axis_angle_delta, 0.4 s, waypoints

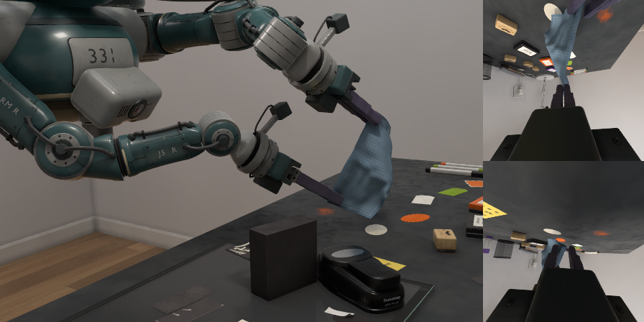R 430 207 60, 47 70 -54, -83 56 0, 21. L 484 242 191, 24 82 -53, -96 28 0, 2. Camera 826 -584 300, -58 79 -20, 81 59 -3

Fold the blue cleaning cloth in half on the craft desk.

right rotation: 1.00 -0.07 -0.06 0.1; gripper: 0.0
left rotation: 0.16 -0.15 -0.98 0.1; gripper: 0.0
